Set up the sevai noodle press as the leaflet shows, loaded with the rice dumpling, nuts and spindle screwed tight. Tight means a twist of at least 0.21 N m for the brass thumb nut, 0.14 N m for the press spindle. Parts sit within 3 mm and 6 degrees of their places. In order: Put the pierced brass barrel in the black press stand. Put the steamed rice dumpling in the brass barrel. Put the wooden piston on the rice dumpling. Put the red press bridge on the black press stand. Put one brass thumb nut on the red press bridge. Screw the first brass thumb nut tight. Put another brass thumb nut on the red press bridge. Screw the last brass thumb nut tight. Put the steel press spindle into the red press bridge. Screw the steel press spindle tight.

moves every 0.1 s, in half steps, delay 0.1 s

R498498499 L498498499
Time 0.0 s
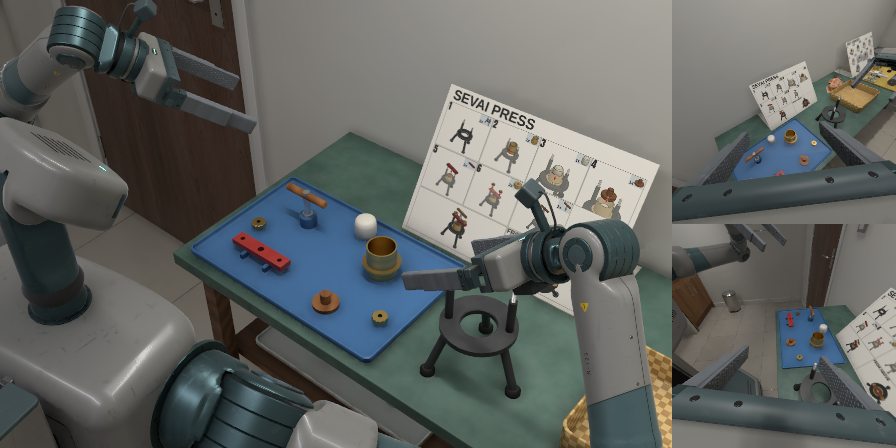C540 R529709471441558557576517563128e569732376 L458681536579557521528497404128e349696557

R498494499 L496494499
R498482499e501486503 L496482499e500486500
R497466497e501468503 L496466499e500470500
R497448497e500454504 L498448499e502456501
R497438497e502444507 L497438497e504446501
R498438499e502442507 L497438497e504444501
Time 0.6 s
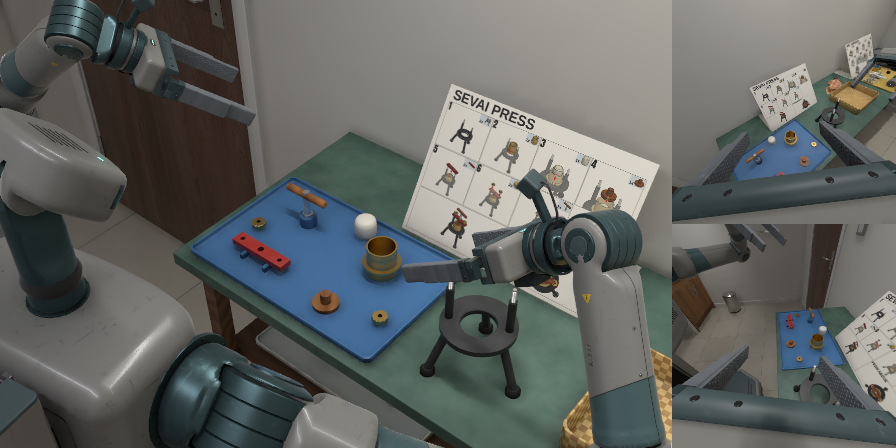C540 R529704471441558557576517563128e570728376 L458677537579557521528497404128e349692557

R498440499e502444505 L498440499e502446501
R498448499e501450503 L498448499e500452500
R496450499e501454503 L498452499e500456500
R496452499e499456504 L496454499e500458500
R496450499e499452504 L496450499e500456500
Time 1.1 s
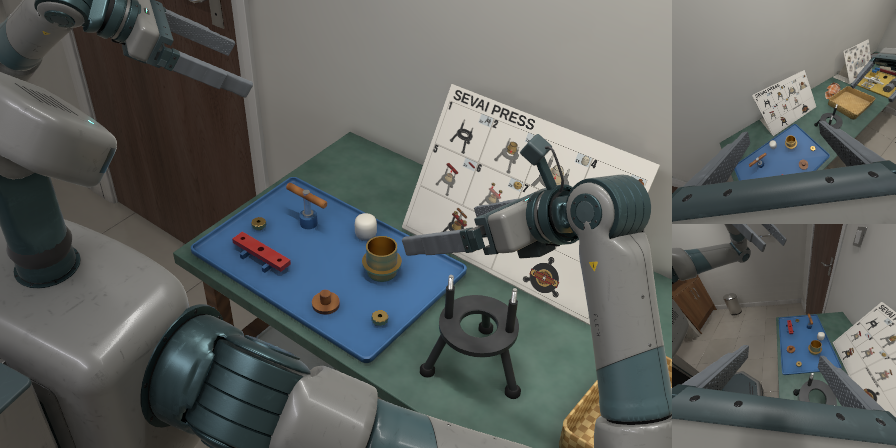C540 R529692471441558556576517563128e570716376 L458665536579557521528497404128e350680558

R498448499e499450504 L496446499e500452500
R498452499e497452501 L498452499e498454499
R499464497e496462499 L499464497e496464499
Le500484500
hold
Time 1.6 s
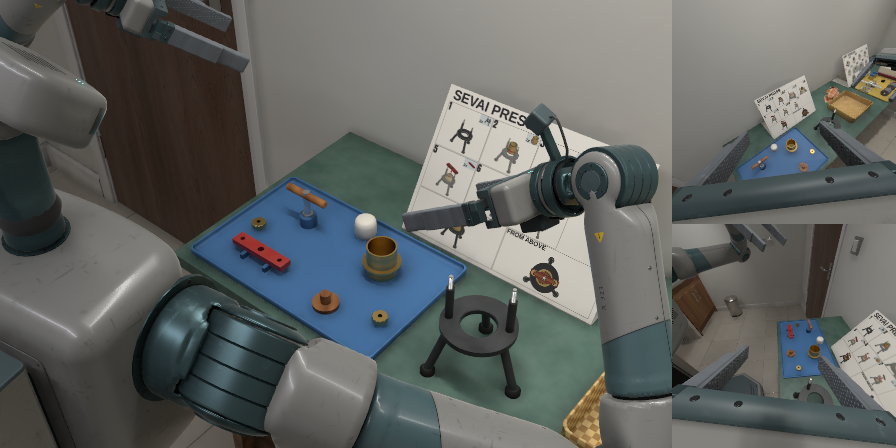C540 R529682471441558556576517563128e570706376 L458655537579557521528497404128e349669557

hold
R498496499
L496496499
R496496499
hold
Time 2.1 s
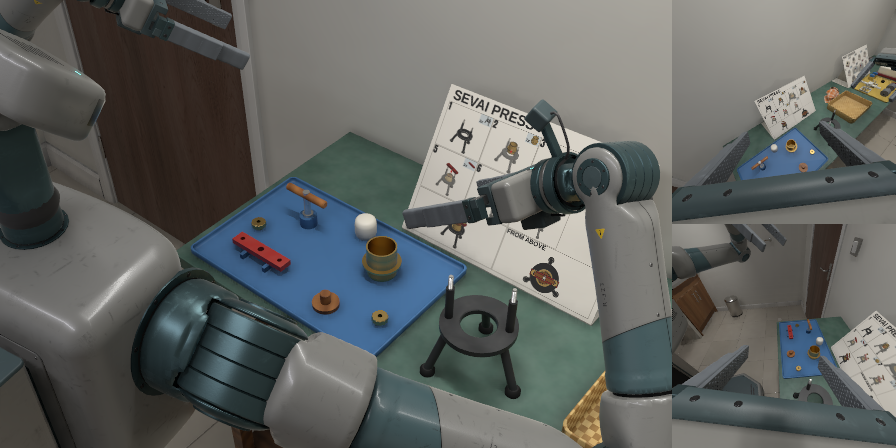C540 R529682471441558557576517563128e569705376 L458654536579557521528497404128e350669557

B500498493
B499492478
B498486460
B498481448
B498479442
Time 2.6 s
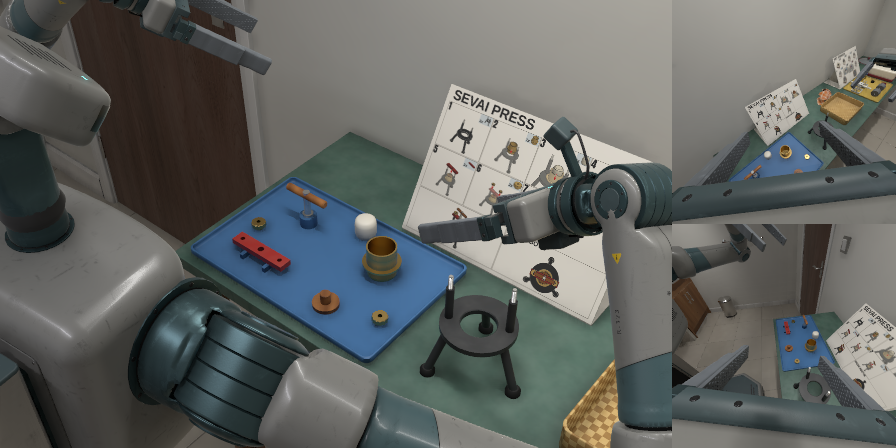C540 R537681460446558561581517556128e570705364 L471654530581557514520497402128e361669559

B497480444
B497484454
B499490470
hold
hold
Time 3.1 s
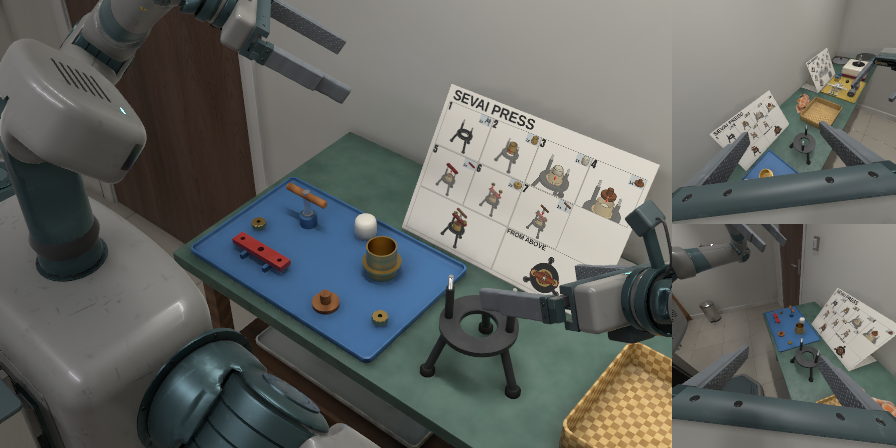C540 R551681431456557570589517542128e567705330 L498653511582558502504497400128e396669559

hold
hold
hold
hold
hold
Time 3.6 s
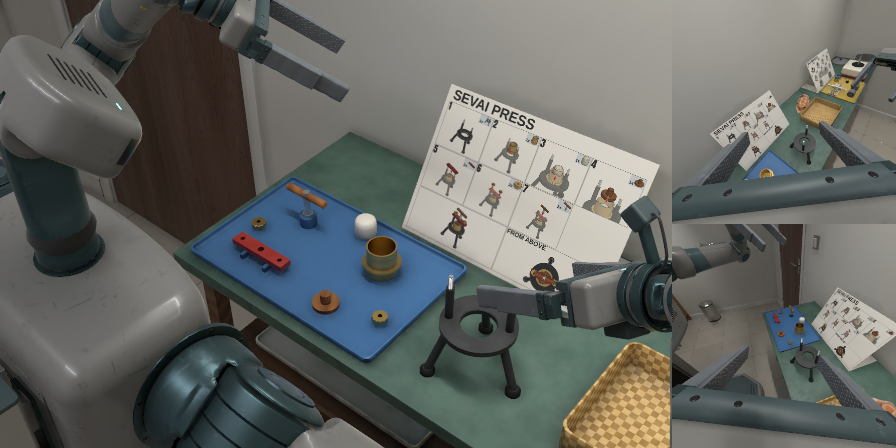C540 R551681432456558569589517542128e566705330 L497654513582557501504497400128e397669560

hold
R496498482500508500500 L498526510499496504497
R497498458500516500500 L500554517497492507492
R499498429500526500500 L503586525498488512500
R498498414500530500500 L506606530497486514496
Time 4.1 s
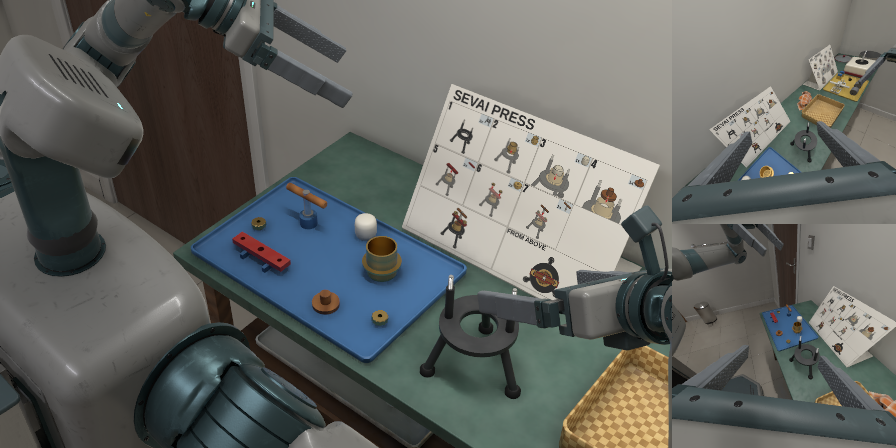C540 R551682428460557572591517537128e565705326 L497659515580560503507496400120e397671559

R499498406500534500500e440534426 L506622534496484516500
R499498406500534500500 L507630539496484518495
R499500416498530499500 L507634543495482519500
R499500434498524499500 L507636543497482520495
R499500457498516499500 L506634541497482518500
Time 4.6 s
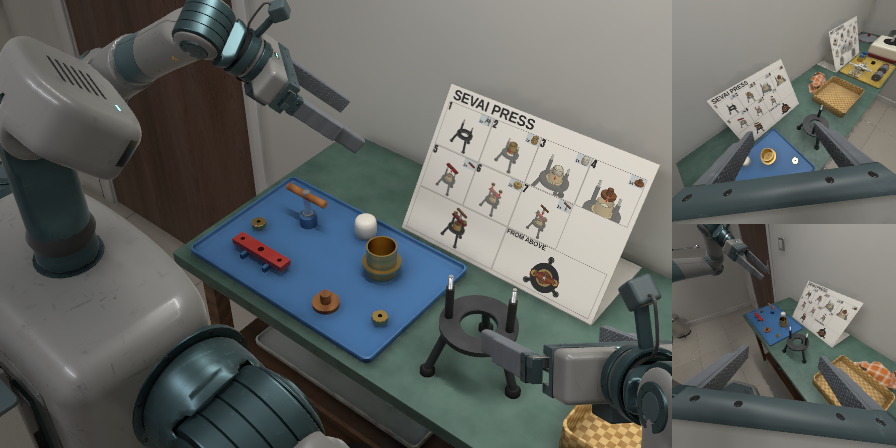C540 R551681409479557579598516514128e552712311 L500686523571569510519495402106e394683558

L507634539497482518495
L507632539496482518500
L506634541496482518495e497554484
L504634540496482518500
L504632540495482519495
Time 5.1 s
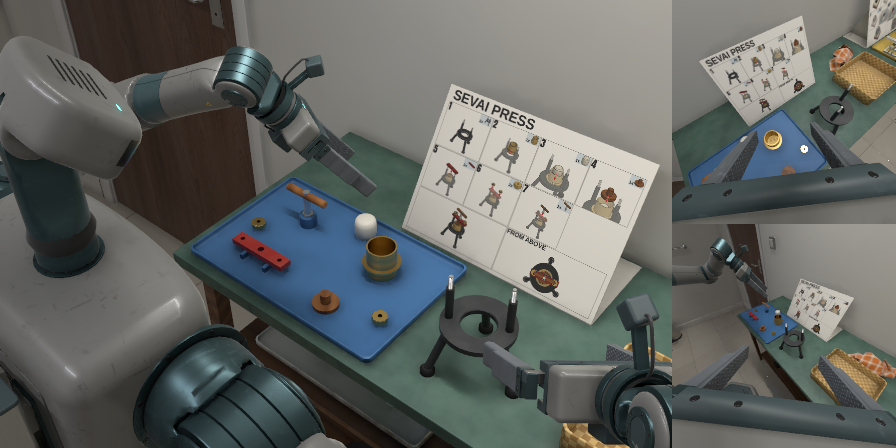C540 R551682405483557580598516509128e549715309 L502715531559579516532495405096e393697555

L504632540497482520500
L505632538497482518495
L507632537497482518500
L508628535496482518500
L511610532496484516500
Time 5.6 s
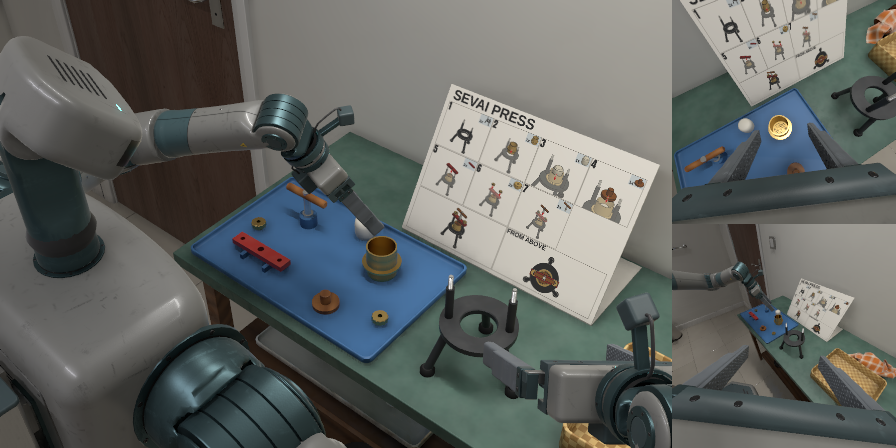C540 R551682405483558580598516509128e549715309 L504744540545587520545498411086e395708551

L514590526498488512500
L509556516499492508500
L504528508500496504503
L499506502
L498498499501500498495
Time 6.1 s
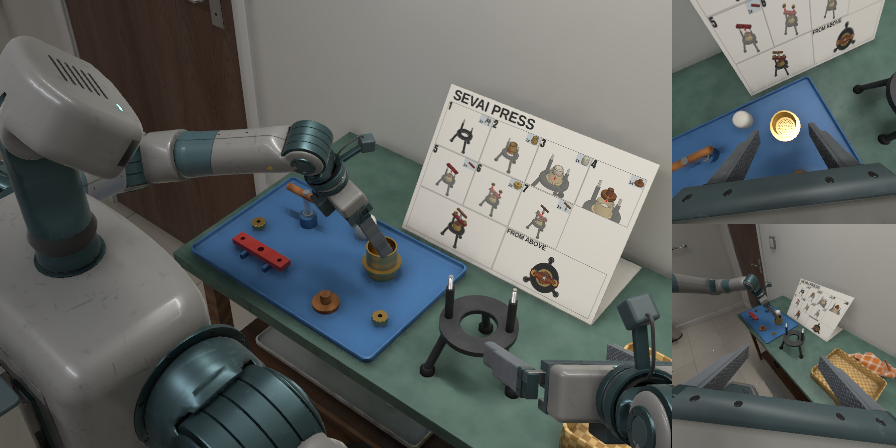C540 R551682405483558580598516509128e549715309 L506759544536591522551500414089e400714547

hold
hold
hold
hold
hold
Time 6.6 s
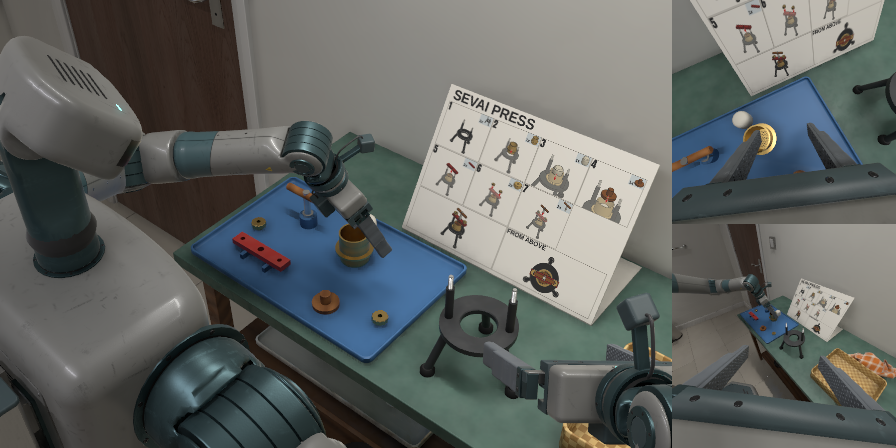C540 R551682405483558580598516509128e549715309 L506759544537590522551500414084e400714547

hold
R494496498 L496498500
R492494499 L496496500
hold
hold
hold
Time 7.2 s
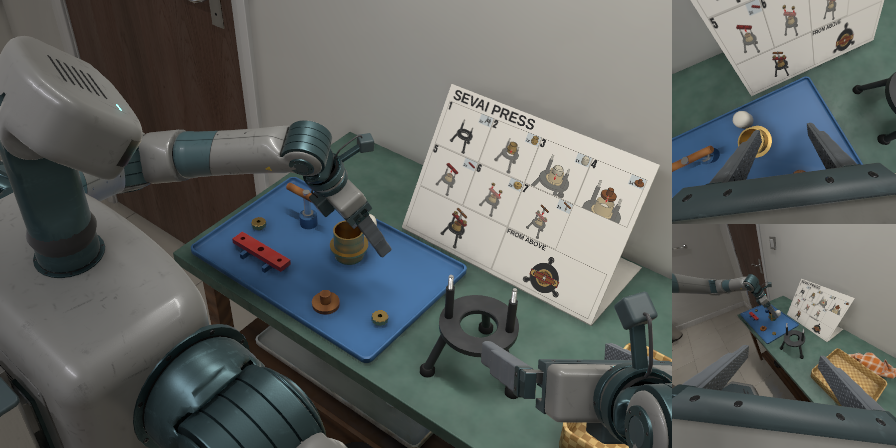C540 R551681405483558580598516509128e550714309 L506759544537590522551500414084e399714547

R498498499 L479494511
L458492527
L434488544e432474515
L425490553
L432500551
L450510543
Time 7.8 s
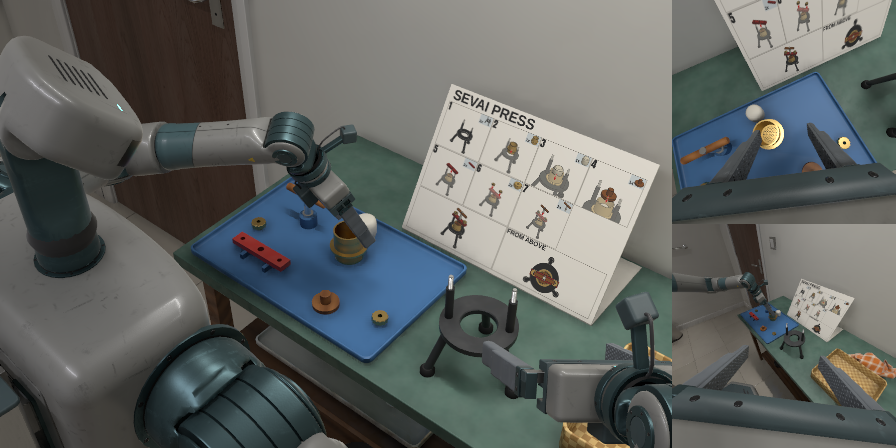C540 R551681405483557580598517509128e550714309 L498758550537590522551500414084e390711549

L471512525499500502500
hold
hold
L497498501
hold
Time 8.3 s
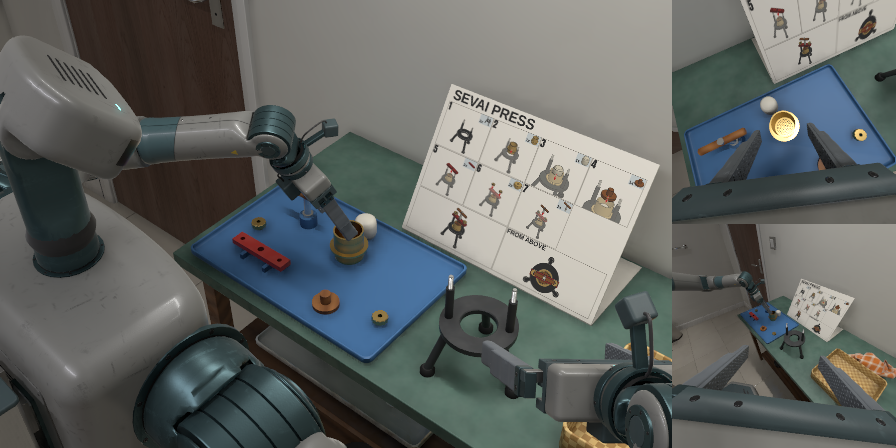C540 R551681405483558580598517509128e550714309 L491759556537590522551500414084e383709550

hold
L506520507
L515542512
L520558514
L523558513
L517550511
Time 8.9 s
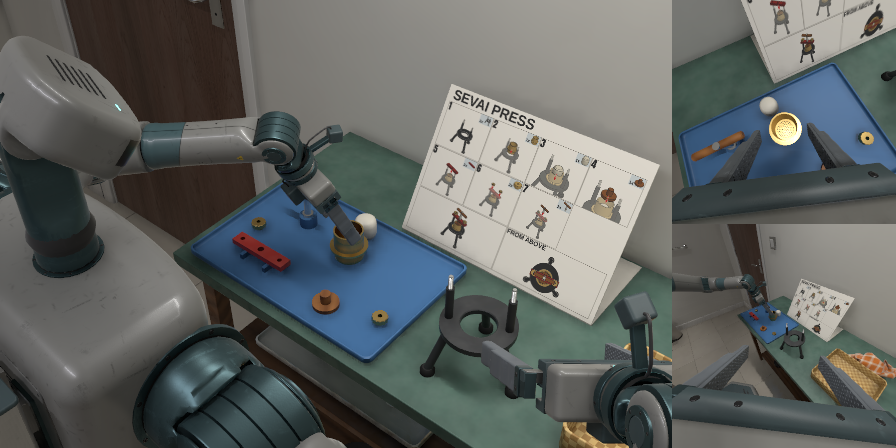C540 R551681405483558580598516509128e550714309 L494765558537591521551500414084e384712549

L512536509
L507520505
hold
hold
L498500499501500498464
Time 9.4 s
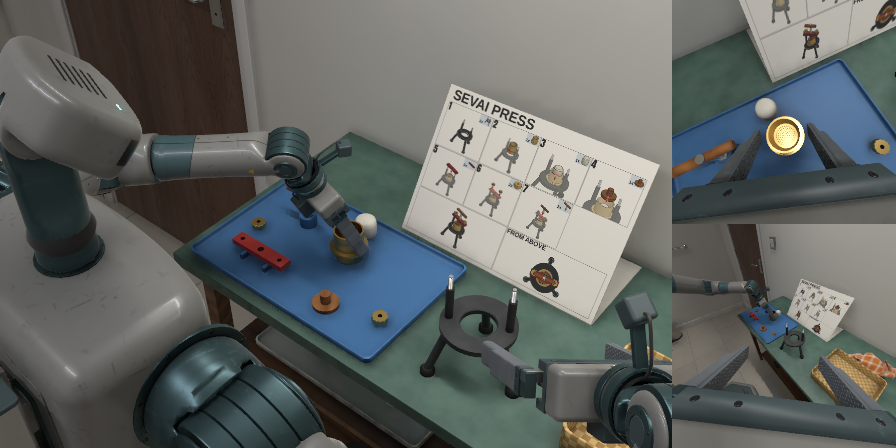C540 R551681405483558580598516509128e550714309 L497772559537591522551500414084e387715547

hold
hold
L497498501
L497494501
L498474499
